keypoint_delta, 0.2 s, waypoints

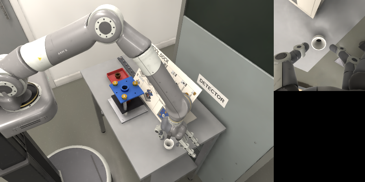R 155 904 476, 0 100 0, 89 0 -45, 58, tips 0 -41 176, 30 125 157, 0 40 178, -30 125 156. Base. Camera 1792, 0 75 66, 100 1 0

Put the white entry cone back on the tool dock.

R499515500495500502503500498t500500500i500500500m500500500r500500500 B500500500
